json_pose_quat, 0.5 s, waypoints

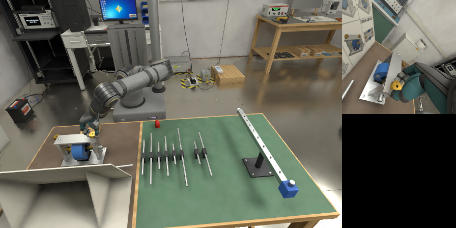R 446 -110 136, 0 0 -100, -39 -92 0, 22, tips 13 22 104, 18 56 106, 3 57 106. Base. Camera 1022 160 637, -80 5 -60, 8 100 -2
{"arm": {"position": [0.446, -0.110, 0.136], "rotation": [0.001, -0.980, 0.197, 0.000], "gripper": 0.022, "thumb": [0.013, 0.022, 0.104], "index": [0.018, 0.056, 0.106], "middle": [0.003, 0.057, 0.106]}, "base": [0.000, 0.000, 0.000]}

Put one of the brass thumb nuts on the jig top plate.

{"arm": {"position": [0.446, -0.108, 0.136], "rotation": [-0.001, -1.000, -0.030, 0.000], "gripper": 0.033, "thumb": [0.013, 0.016, 0.104], "index": [0.018, 0.064, 0.106], "middle": [0.003, 0.065, 0.106]}}
